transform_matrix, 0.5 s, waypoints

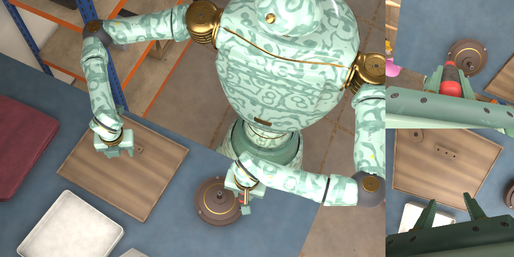R 433 -369 189, 0 0 -100, -45 89 0, 58. L 413 31 194, 0 0 -100, 10 -99 0, 29. Base. Camera 855 114 1545, -39 -20 -90, -40 92 -4
right matrix: -0.891 -0.454 0.001 0.433 -0.454 0.891 0.003 -0.369 -0.002 0.002 -1.000 0.189; gripper: 0.058
left matrix: 0.994 0.105 0.004 0.413 0.105 -0.995 0.000 0.031 0.004 0.001 -1.000 0.194; gripper: 0.029
base: 0.000 0.000 0.000

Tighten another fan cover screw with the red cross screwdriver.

right matrix: -0.891 -0.454 0.002 0.433 -0.454 0.891 0.003 -0.369 -0.003 0.002 -1.000 0.189
left matrix: 0.701 0.713 -0.004 0.394 0.713 -0.701 -0.005 0.001 -0.006 0.001 -1.000 0.223; gripper: 0.019
